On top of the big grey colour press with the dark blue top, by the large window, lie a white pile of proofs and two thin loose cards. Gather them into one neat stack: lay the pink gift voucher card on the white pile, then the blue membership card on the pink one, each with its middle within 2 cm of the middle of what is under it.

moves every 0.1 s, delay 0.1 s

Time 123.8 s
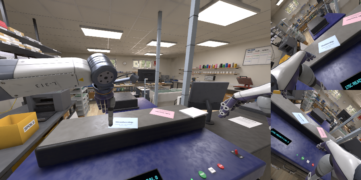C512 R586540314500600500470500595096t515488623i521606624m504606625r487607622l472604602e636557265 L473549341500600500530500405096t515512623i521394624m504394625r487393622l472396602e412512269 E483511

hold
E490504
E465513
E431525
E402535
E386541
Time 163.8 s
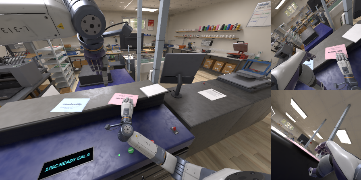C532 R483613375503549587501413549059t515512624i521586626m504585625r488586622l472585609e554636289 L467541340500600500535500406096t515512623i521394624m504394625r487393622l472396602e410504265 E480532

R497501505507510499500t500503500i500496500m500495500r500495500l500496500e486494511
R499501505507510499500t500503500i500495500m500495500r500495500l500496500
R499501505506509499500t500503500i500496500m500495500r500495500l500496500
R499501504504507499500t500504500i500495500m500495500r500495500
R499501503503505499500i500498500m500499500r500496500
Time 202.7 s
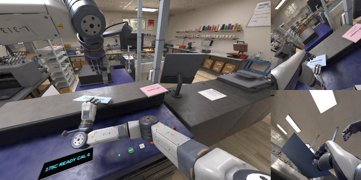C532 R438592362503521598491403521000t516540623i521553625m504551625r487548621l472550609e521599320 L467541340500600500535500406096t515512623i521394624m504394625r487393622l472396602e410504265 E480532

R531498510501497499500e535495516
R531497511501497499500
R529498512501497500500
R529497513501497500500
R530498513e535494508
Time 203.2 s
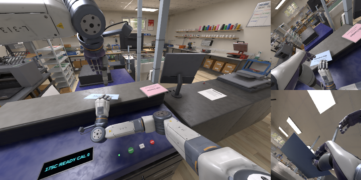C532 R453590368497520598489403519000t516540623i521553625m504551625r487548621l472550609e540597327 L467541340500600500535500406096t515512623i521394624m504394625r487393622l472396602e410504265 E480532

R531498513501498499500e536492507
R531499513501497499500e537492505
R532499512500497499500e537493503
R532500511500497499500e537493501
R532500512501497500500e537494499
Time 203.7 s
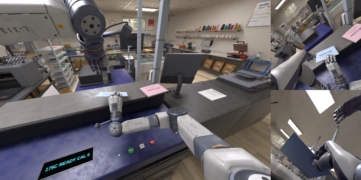C532 R468590374493519598487403518000t516540623i521553625m504551625r487548621l472550609e555594329 L467541340500600500535500406096t515512623i521394624m504394625r487393622l472396602e410504265 E480532

R532500513501497500500e537492498
R531500512501497499500e535491497
R530500512501497499500e533490496
R530500511500497500500e532491494
R531499511500498500500e532489493
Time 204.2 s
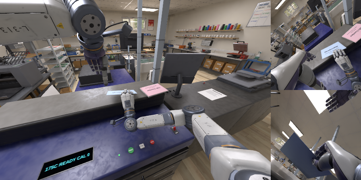C532 R485590380487518598485403516000t516540623i521553625m504551625r487548621l472550609e577588328 L467541340500600500535500406096t515512623i521394624m504394625r487393622l472396602e410504265 E480532

R531499512501498500500
R529500513501497500500
R530500513500497499500
R531499512500497499500
R532499511500497500500
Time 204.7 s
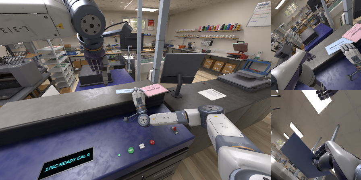C532 R499590386483518597483403515000t516540623i521553625m504551625r487548621l472550609e590584324 L467541340500600500535500406096t515512623i521394624m504394625r487393622l472396602e410504265 E480532

R532501511501497500500e525487488
R531501511501497500500
R530501512500497500500
R530501513500497500500
R531501514501497500500
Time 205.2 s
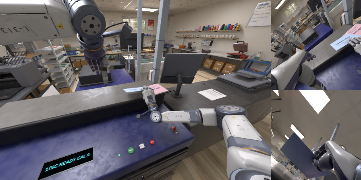C532 R515590392478517596482402513000t516540623i521553625m504551625r487548621l472550609e603579317 L467541340500600500535500406096t515512623i521394624m504394625r487393622l472396602e410504265 E480532

R531501513500497500500
R531501512500497500500
R531500512
R530501512501498500500e512491490
R530502512500497500500
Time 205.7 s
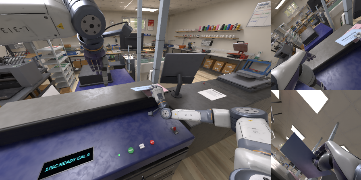C532 R533590400473516595481402511000t515540623i521553625m504551625r487548621l472550609e613574309 L467541340500600500535500406096t515512623i521394624m504394625r487393622l472396602e410504265 E480532

R530502511500497500500
R531502511500497500500
R530501512500497500500
R530500512500497500500
R526500512
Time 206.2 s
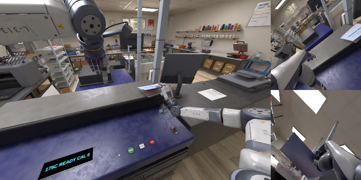C532 R548591406467516593481402510000t516540623i521553625m504551625r487548621l472550609e618571304 L467541340500600500535500406096t515512623i521394624m504394625r487393622l472396602e410504265 E480532

R522501510500498500500i499490496
R517502507
R512502504500499500500
R508501503
hold
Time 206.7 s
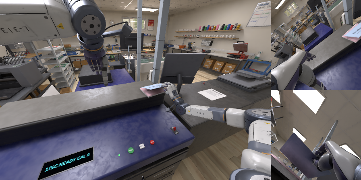C532 R556592409465516592480402510000t515540623i522552625m504551625r487548621l472550609e619571303 L467541340500600500535500406096t515512623i521394624m504394625r487393622l472396602e410504265 E480532

hold
hold
R500501500
R501502500501499500500
R501504500
R501506499
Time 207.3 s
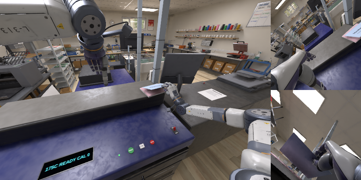C532 R557592410465516592480402509000t515540623i522552625m504551625r487548621l472550609e619571303 L467541340500600500535500406096t515512623i521394624m504394625r487393622l472396602e410504265 E480532

R500508499500499499500
R501509499
R501510499
R502510499
R501511499499500500500
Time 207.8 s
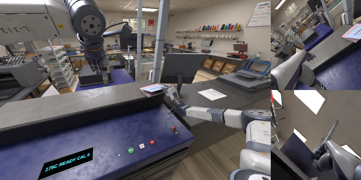C532 R557597409464516592479403509000t515540623i522552625m504551625r487548621l472550609e618572304 L467541340500600500535500406096t515512623i521394624m504394625r487393622l472396602e410504265 E480532

R502511499e497500504
R501511498498500500500
R501510498
R500511498498500500500
R500512498498500500500
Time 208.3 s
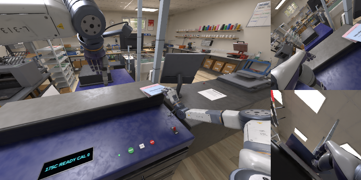C532 R558603408464518591479403511000t515540623i522552625m504551625r487548621l472550609e617573305 L467541340500600500535500406096t515512623i521394624m504394625r487393622l472396602e410504265 E480532

R500512499498500500500
R500511500498501500500
R500508501
R500506500499500499500
R500504500499500499500
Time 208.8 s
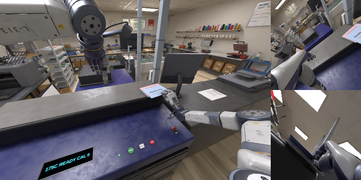C532 R558608408464521591479403514000t515539624i522552625m504551624r487548621l472550609e616575306 L467541340500600500535500406096t515512623i521394624m504394625r487393622l472396602e410504265 E480532

R500503500
R500503500
hold
hold
Rt500506498i499495498m500499500r501499500
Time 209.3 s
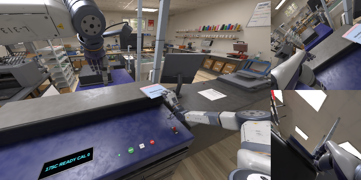C532 R558609408464521591479403514000t515539623i522552625m504551624r487548621l472550609e616575306 L467541340500600500535500406096t515512623i521394624m504394625r487393622l472396602e410504265 E480532

Rt499500500i500499500m500499500r500501500
Rt500498500i500502500m500502500r500502500l500502500
Rt500496500i500504500m500504500r499504500l500505500
Rt500489500i500514501m500516502r499518502l500512500
Rt500487500i500516500m500514500r500515501l500516500
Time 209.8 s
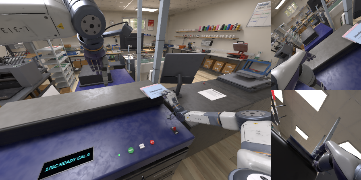C532 R558609408464522591479403515008t515535624i521558626m504557625r487553621l472555609e616575306 L467541340500600500535500406096t515512623i521394624m504394625r487393622l472396602e410504265 E480532

Rt500492500i500513499r501511500l500512500
Ri500503499r501506499l500508500
Rm500501500l500504500
Rt500500501r500503500
hold
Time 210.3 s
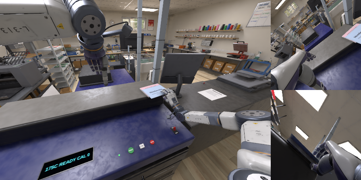C532 R558609408465522591479403515026t515526624i522568625m504567625r487567621l472569609e616575306 L467541340500600500535500406096t515512623i521394624m504394625r487393622l472396602e410504265 E480532

R501500498
R502500496499500500500t500499500m500501500r500501500l500501500
R502499493498500500500
R502498491497500500500i499501500m500502500r500502500l500502500
R502498490497500501500t500499500
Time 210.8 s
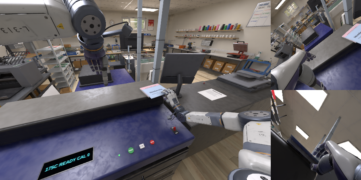C532 R559609406465523591479404517027t515525625i522568625m504568625r487568621l472570609e617574304 L467541340500600500535500406096t515512623i521394624m504394625r487393622l472396602e410504265 E480532

R502499489497500501500t500499500i500502500m500502500r500502500l500502500
R502500488496500501500
R503500489495501500500t500498500
R503500490495501500500t500499500
R502500491495500501500
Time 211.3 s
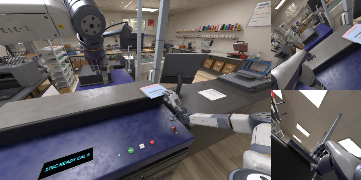C532 R560609400465530589480405524031t515524624i521570625m504570625r487570621l472572609e621571299 L467541340500600500535500406096t515512623i521394624m504394625r487393622l472396602e410504265 E480532

R500500492495500501500
R499501494494500501500
R498503495494500500500
R497506496494499500500
R497508496494499501500
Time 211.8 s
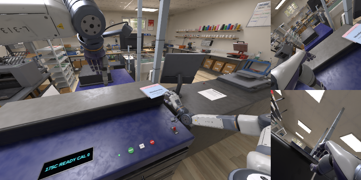C532 R560610396465538586481408533031t515524624i521570625m504570625r487571621l472572609e624569296 L467541340500600500535500406096t515512623i521394624m504394625r487393622l472396602e410504265 E480532

R498509498494500501500
R499508499495500501500
R498505500496500500500
R498503500497500500500
R499501500
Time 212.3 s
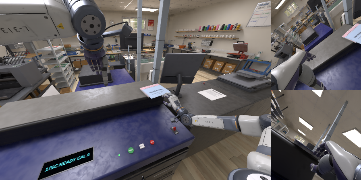C532 R559614396464546581482411542031t515524624i521570625m504570625r487571621l472572609e624569295 L467541340500600500535500406096t515512623i521394624m504394625r487393622l472396602e410504265 E480532

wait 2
R500501500
R500501501
R499501502
R499500502
R498500503
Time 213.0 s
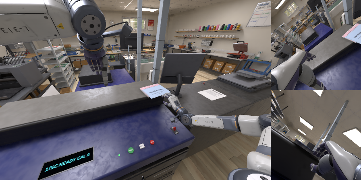C532 R558615396464546581482411542031t515524624i521570625m504570625r487571621l472572609e624569296 L467541340500600500535500406096t515512623i521394624m504394625r487393622l472396602e410504265 E480532

R498500504
R497500505
R497500506
R496500506
R496500505
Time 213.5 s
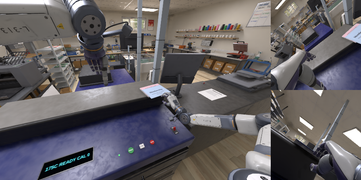C532 R557615398464546581482411542031t515524624i521570625m504570625r487571621l472572609e623570298 L467541340500600500535500406096t515512623i521394624m504394625r487393622l472396602e410504265 E480532

R496500505
R497501505
R497500505
R497499505
R496499506
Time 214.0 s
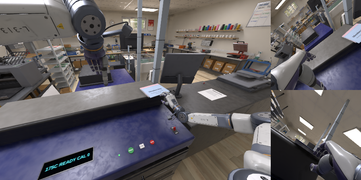C532 R555615401464546581482411542031t515524624i521570625m504570625r487571621l472572609e621571300 L467541340500600500535500406096t515512623i521394624m504394625r487393622l472396602e410504265 E480532

R497500506
R497500506
R497500505
R496500504
R497500503
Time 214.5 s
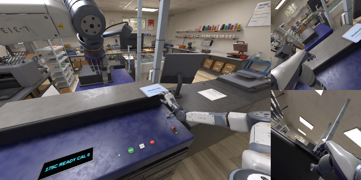C532 R554615404464546581482411542031t515524624i521570625m504570625r487571621l472572609e620572301 L467541340500600500535500406096t515512623i521394624m504394625r487393622l472396602e410504265 E480532

hold
R499500501
hold
hold
hold
R501501498t500499500i500501500m500501500r500501500l500501500
